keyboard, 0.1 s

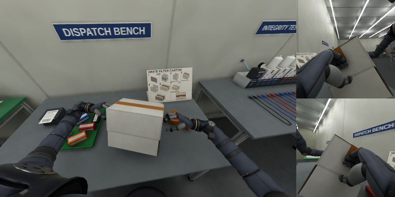R 98 468 301, -88 46 -15, -46 -72 52, 30, tips 15 23 125, 21 69 125, 4 68 125, -12 70 122, -28 72 110. L -221 467 363, 76 45 -47, -62 72 -31, 29, tips 15 -24 124, 20 -69 125, 4 -68 125, -12 -70 122, -27 -73 110. Base. Head 16 42. Camera 1414, 0 67 74, 100 0 0

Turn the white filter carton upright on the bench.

R> a1 k4 j1 z9 L> r1 s1 k4 z9
